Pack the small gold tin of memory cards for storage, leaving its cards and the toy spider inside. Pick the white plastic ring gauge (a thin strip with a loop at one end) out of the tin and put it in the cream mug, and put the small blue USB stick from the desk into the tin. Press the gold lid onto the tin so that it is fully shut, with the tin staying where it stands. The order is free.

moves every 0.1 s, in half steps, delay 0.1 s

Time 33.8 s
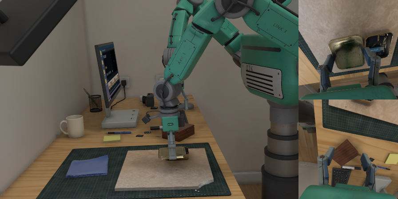C511 R524574571500600500400500505072e551460626 L515594505504600503503497600078e560475476

L514506591509502492500e481530527
L512508572508502493500e483528519
L511510549e486524515
L509514527503500498500e487520510
L509520511
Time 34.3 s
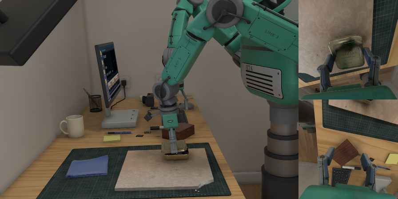C511 R524574571500600500400500505072e551460626 L518598522509599508504492600078e557480482

L508516505501500502500
L509506504
L512500505
L510498506498500501500
L506500503498500504500
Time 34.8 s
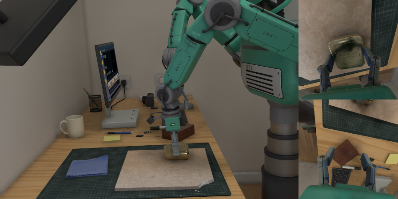C511 R524574571500600500400500505072e551460625 L520600524508599508504492600078e556481485

L505500501494500506500
L504500500494500506500
L503502501495500508500
L503502501495500508500
L504502500492500507500
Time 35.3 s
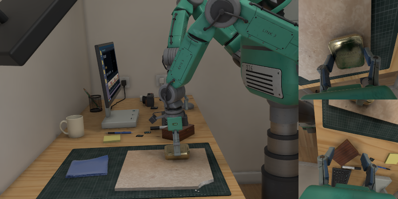C511 R524574571500600500400500505072e551460625 L520601525503600503505497600078e559479491

L503500498494500506500
L501500497e498506501
L498502497499500503500e492510486
L497504495e489514486
L500506496
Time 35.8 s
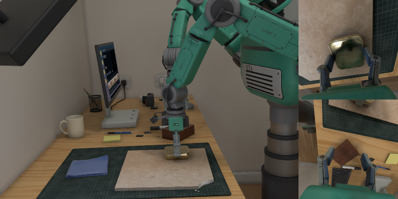C511 R524574571500600500400500505072e551460626 L520602524500600500505500600078e559479492

L501508497
L501512497
L501516497
L501516497
hold
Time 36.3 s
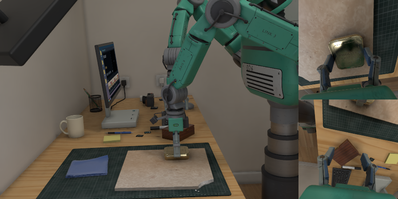C511 R525574571500600500400500505072e551460626 L520603524499600500505500600079e558480492

hold
L502506499
L502498499500500500524
L502496499
hold
hold
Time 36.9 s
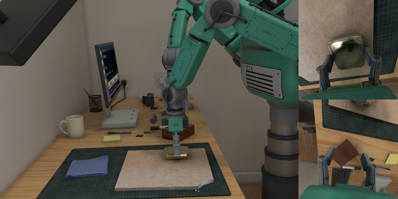C511 R524574571500600500400500505072e551460626 L519603524499600500504500600101e559480493

hold
hold
L502494499
L502476499
L503456498
L509434488500500500505
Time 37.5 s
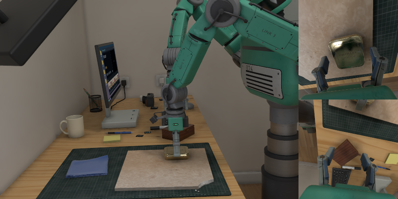C511 R524574571500600500400500505072e551460626 L519600524499600500505500600103e561477492

L516422476502500499507
L526416461
L536420446499500498510
L541424439
L541430439e546452436
